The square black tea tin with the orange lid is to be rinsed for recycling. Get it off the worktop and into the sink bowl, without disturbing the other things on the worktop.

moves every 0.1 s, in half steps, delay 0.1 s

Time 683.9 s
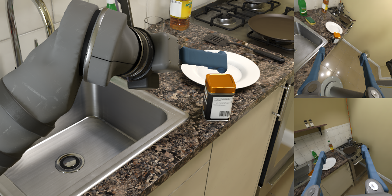C534 R684545440474507596597507525124e724617352 L520575387549550572587467463124e435595303

hold
L503504506497500503500
L508512515493498505500
L515522533486496509500
L523534549478492515500
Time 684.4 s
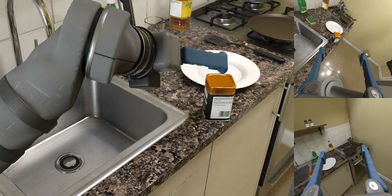C534 R684545440474507596597507525124e724617352 L521577389548553570588468465124e435594308

L531544564473490521500
L538552576467488527500
L542556585463486528500
L545558590460484531500
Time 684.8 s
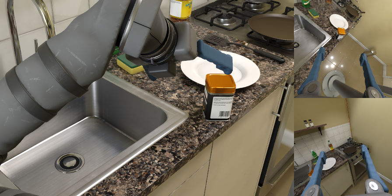C534 R684545440475507596597507525124e724617352 L526584400537568563593473474124e440588329

L548562596462482533500
L551564601463482534500
L555566608466480534500
L560566612469480531500
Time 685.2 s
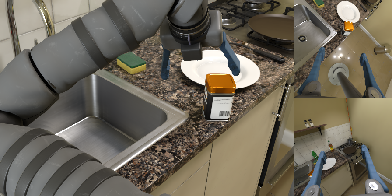C534 R684545440475507596597507525124e724617352 L534594415520585549598485487124e454576351

L564564616476480526500
L567562619481480523500
L570560622487482518500
L571560623492486512500
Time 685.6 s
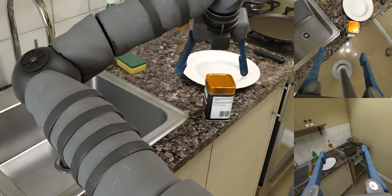C534 R684545440475507596597507525124e724617352 L544603433503592539600497499124e473569368

L571560620
L570564616
L559570601
L543574580e566554534
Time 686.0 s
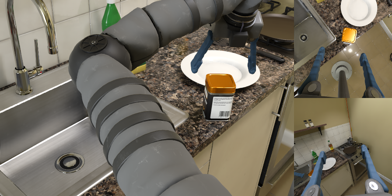C534 R684545440475507596597507525124e724617352 L554612451499593536600500502124e490572378

L526570557
L514558538
L507540522
L503524511
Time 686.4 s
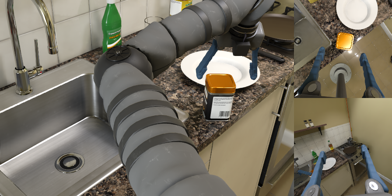C534 R684545440474507596597507525124e724617352 L557622458499593537600500502124e495578381

hold
hold
hold
hold
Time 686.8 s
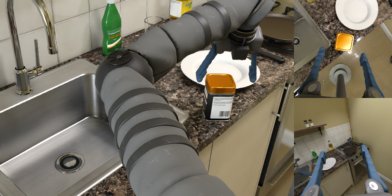C534 R684545440474507596597507525124e724617352 L557623459499593537600500502124e495580381

L500514506
L500532511
L502556521
L501576528e514530505
L501590534501500501500
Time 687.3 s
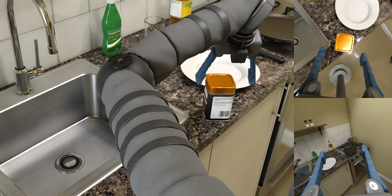C534 R684545440474507596597507525124e724617352 L557628461500593537600500502124e496583382

L500596535
L500590535
L500578530
L500558524
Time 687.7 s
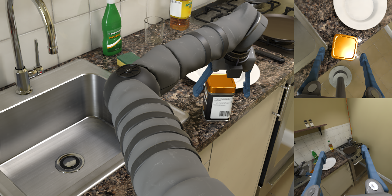C534 R684545440474507596597507525124e724617352 L558642466499593537600500502124e500590383

L499540516
L500522508
hold
hold
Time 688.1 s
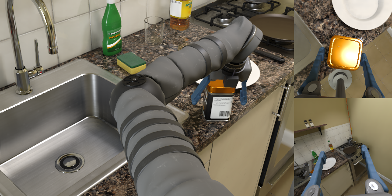C534 R684545440474507596597507525124e724617352 L557648468499593538600500502124e501593383

L500500500500500500460
L500500500500500500460
L500500500500500500460
hold
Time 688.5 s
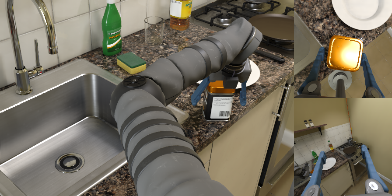C534 R684545440474507596597507525124e724617352 L557649468499593538600500502119e501593383

L500500500500500500460
L500500500500500500460
L500500500500500500460
L500500500500500500460
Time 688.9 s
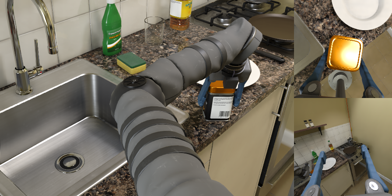C534 R684545440474507596597507525124e724617352 L557649468499593538600500502084e501593383

L500500500500500500460
L500500500500500500460
L500498500500500500490
L500488500500500500490
L497474500500500500490
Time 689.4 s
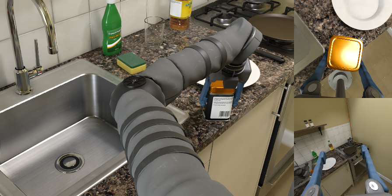C534 R684545440474507596597507525124e724617352 L557649468499593538600500502073e501593383

L494448500
L492430500
L489426500
L486436501
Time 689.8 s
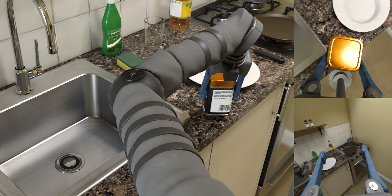C534 R684545440474507596597507525124e724617352 L556640469499593538600500502073e500587383

L489458500
L492476500
hold
hold
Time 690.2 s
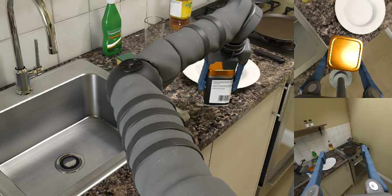C534 R684545440474507596597507525124e724617352 L555635469499593538600500502073e499584383

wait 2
L484498499500498500500
L463498499500496500500
L432498500500494500500
L405498500500490500500
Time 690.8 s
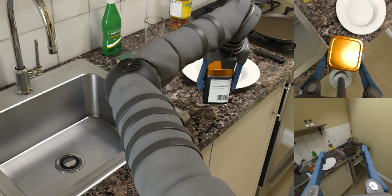C534 R684545440474507596597507525124e724617352 L552635468498593538600500503073e496584382

L380498501500488500500
L361498500500484500500
L350498500500482500500
L344498501500480500500e425508461
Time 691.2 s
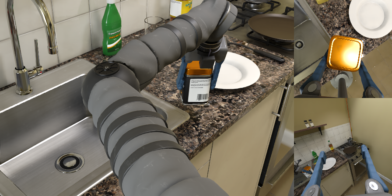C534 R684545440474507596597507525124e724617352 L534635469496593538600500510073e485584377

L343498499500480500500
L342500501500478500500
L343500499499478501500
L343504499499478501500
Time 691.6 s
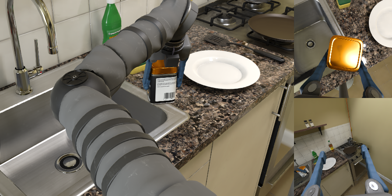C534 R684545440474507596597507525124e724617352 L510635469493593537598500520073e474585371

L349518499499478501500
L354538499500480500500
L378574499500480500500
L405604500501480501500
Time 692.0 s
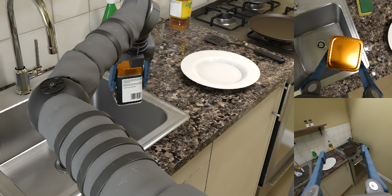C534 R684545440474507596597507525124e724617352 L487638469489593535595500531073e468587366

L441628500501482501500
L467644500501484501500
L487650499
L496652499
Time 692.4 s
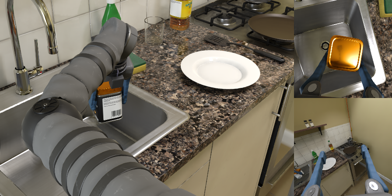C534 R684545440474507596597507525124e724617352 L478657469485593534592500540073e468598365

L499640499
L499626499500498500500
L501604499
L503584500
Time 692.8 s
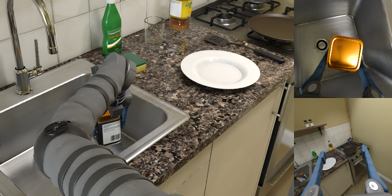C534 R683545440474507596597507525124e724617352 L477679469485593533591500542073e472609365

L501560499
L501540499
L500522500
L500510500
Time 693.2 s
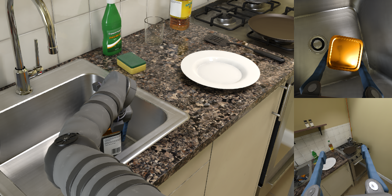C534 R684545440474507596597507525124e724617352 L477688468484593533591500542073e474613366

hold
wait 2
L500500500
L500506500
L500510500
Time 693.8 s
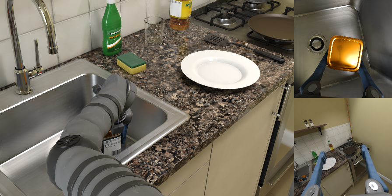C534 R684545440474507596597507525124e724617352 L477689469484593533591500542073e475613366

L500514500
L500514500
L500514500
L500498500
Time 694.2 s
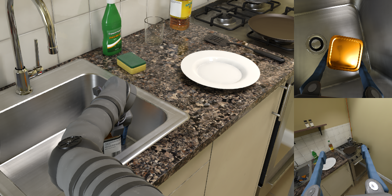C534 R684545440474507596597507525124e724617352 L477691469484593534591500542073e475614366

hold
hold
hold
hold
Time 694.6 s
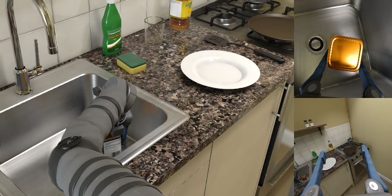C534 R684545440474507596597507525124e724617352 L477691469484593533591500542073e475614366

hold
L501500499500500500540
L501500499500500500540
L501500499500500500540
L500500500500500500540
L500500500500500500540
hold
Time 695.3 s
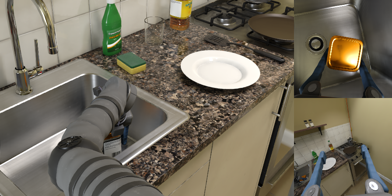C534 R684545440474507596597507525124e724617352 L477691469484593533591500542108e475614366

hold
L503488494
L505470488
L509440478
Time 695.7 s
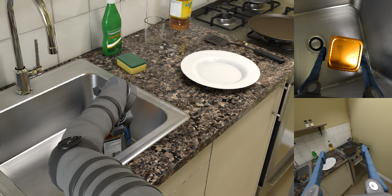C534 R684545440474507596597507525124e724617352 L478690468484593534591500542114e474613365

L513412468
L518386460
L519370453
L519360447
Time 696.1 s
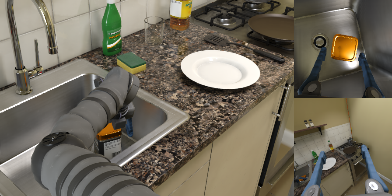C534 R684545440474507596597507525124e724617352 L479677464484593534591500542114e466606361

L518356446
L515358446
L515364448
L511384456
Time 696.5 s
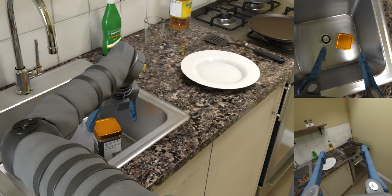C534 R684545440474507596597507525124e724617352 L482656456484592535591500542114e458594356

L511406464
L506438476
hold
hold
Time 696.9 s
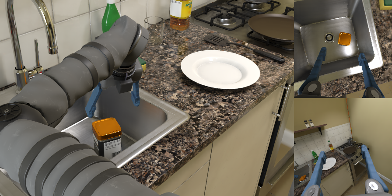C534 R684545440474507596597507525124e724617352 L484641451484593534591500542114e456587354

hold
L500498500500500500500
hold
hold
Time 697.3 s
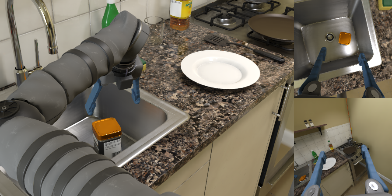C534 R684545440474507596597507525124e724617352 L484640450484593534591500542114e455587354

hold
hold
hold
hold
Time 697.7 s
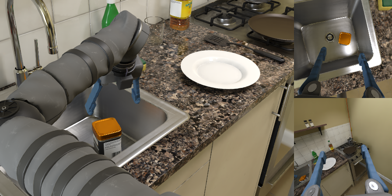C534 R684545440474507596597507525124e724617352 L484640450484593534591500542114e455587354

hold
hold
hold
hold
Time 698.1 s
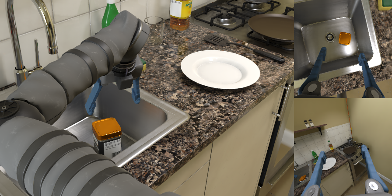C534 R684545440474507596597507525124e724617352 L484640450484593534591500542114e455587354

done
